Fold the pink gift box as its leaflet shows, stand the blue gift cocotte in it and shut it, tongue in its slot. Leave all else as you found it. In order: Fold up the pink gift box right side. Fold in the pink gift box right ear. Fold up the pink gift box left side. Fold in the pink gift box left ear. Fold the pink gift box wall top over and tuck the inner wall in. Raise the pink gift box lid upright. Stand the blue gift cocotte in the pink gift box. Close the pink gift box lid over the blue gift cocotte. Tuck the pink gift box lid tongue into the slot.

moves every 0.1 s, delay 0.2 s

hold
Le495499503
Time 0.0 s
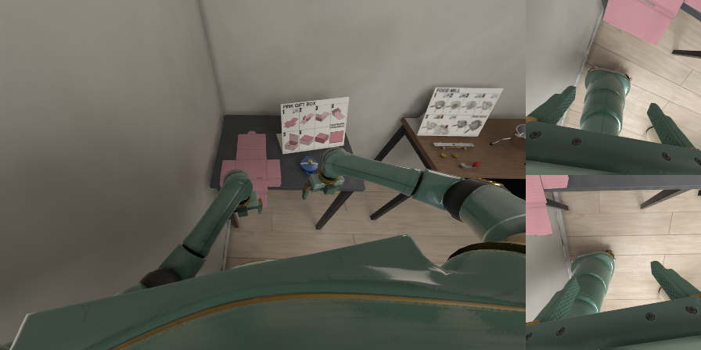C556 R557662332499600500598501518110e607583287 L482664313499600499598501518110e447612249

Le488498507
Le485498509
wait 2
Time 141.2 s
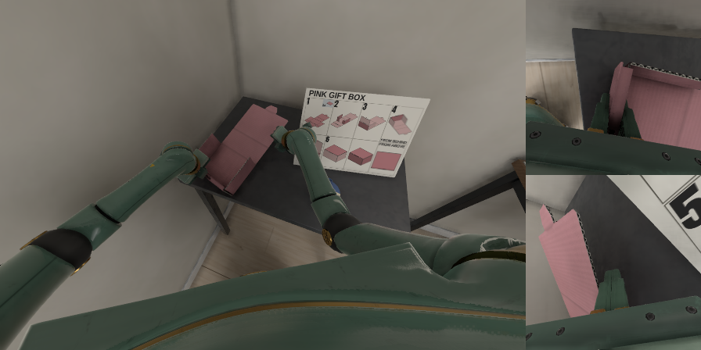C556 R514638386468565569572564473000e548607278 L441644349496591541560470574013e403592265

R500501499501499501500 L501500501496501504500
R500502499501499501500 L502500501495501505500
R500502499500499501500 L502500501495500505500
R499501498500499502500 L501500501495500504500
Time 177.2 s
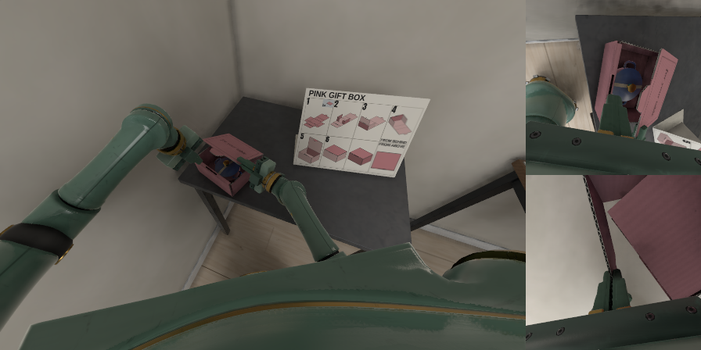C556 R478623346422499563473590467002e551617247 L448615339512594533562467571000e398585267

R492502490504499497500e504500498 L503504503
R492502490504499497500e504500498 L503505503
R492502490504499497500 L503506503
R492502490503499497500 L503506502
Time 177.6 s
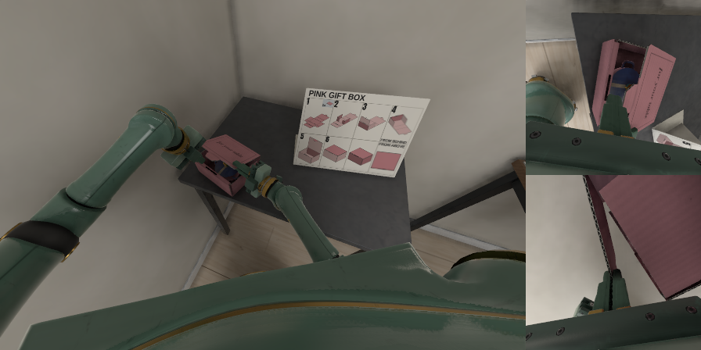C556 R474624341422499563477594473002e553617245 L450617341512594533562467571000e400586268

R495502494502499498500 L502506500
R499501497 L500506499
L499506499
R500500498501499500500 L499507498
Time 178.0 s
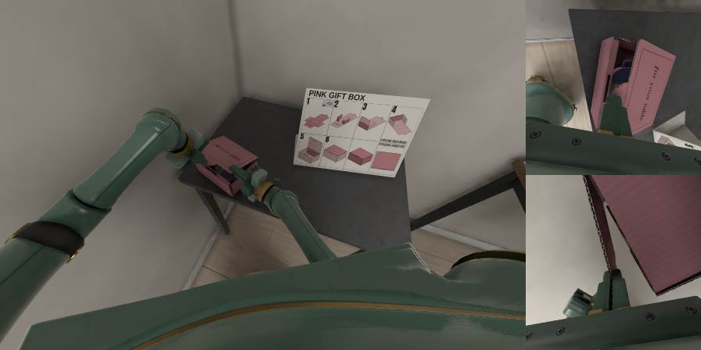C556 R472625339422499563480595476002e552617243 L451619342512594533562467571000e401587268

R499501498 L499507497
R499500498501499499500 L499506498
R499500499 L499506499
R499500499e506501504 L499507499
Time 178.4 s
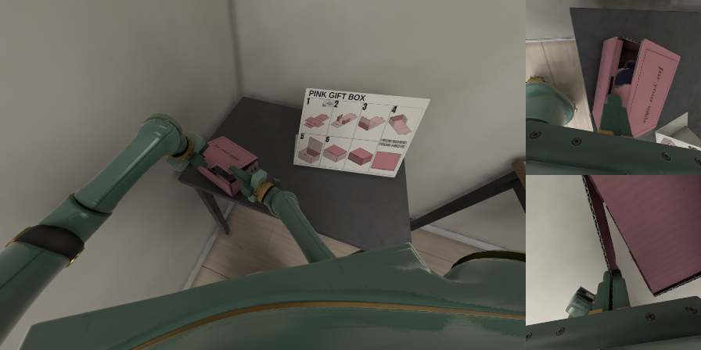C556 R472625338422499563481596478002e552617242 L450622341512594533562467571000e401588267

R499501498501499500500e508501505 L499507499
R499501499501499499500e507500505 L499507499
R500501499e504500503 L499506500
R499501498501499500500e502500501 L500506500
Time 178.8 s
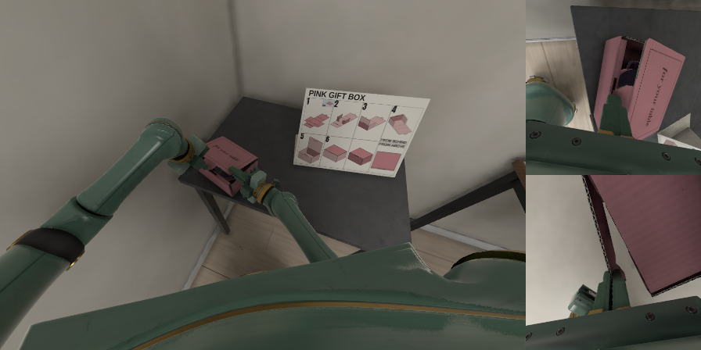C556 R472626338422499563482596479002e553617243 L450625341512594533562467571000e401589265

R499501498501499499500e501500500 L500506500
R499500498e500500499 L500505500
R499500498500499500500e500500499 L500505500
R500501498501499500500e501500500 L500505500
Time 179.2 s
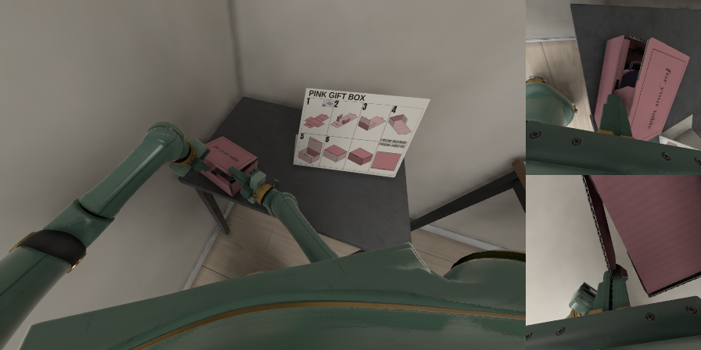C556 R471626337422500563484597480002e553617243 L450628341512594533562467571000e402591264

R500501498501499499500e501500500 L501505501
L501505501
R499500498501499500500 L501504501
R499501498 L501503501
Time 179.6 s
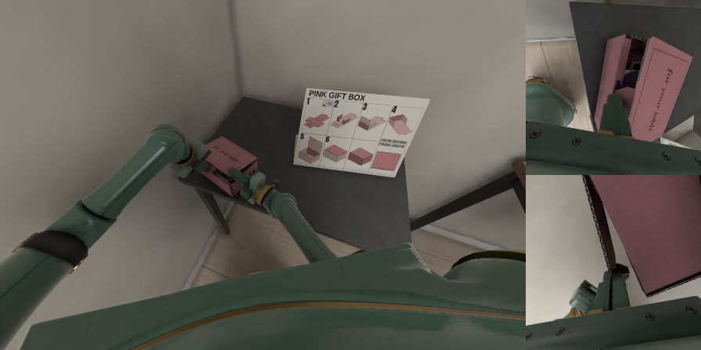C556 R471627337422499563485597482002e553617243 L450629341512594533562467571000e402591264

R499501498501499499500 L502503501
L502503502
L503502502
R500500499 L502501502
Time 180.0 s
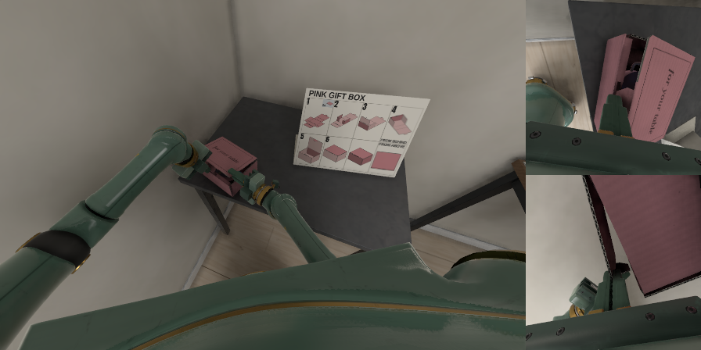C556 R471627337422499563486598483002e552617243 L450631342512594533562467571000e403591265

hold
L501500500
hold
hold
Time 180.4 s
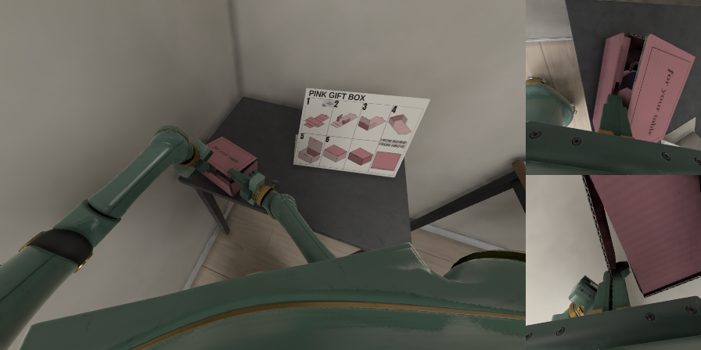C556 R471627337422499563486598483002e552617242 L451631343512594533562467571000e404592265

R499500499500499500500 L500500499
R499501499
R499501499501499499500 L500501498
R499501500 L499501498
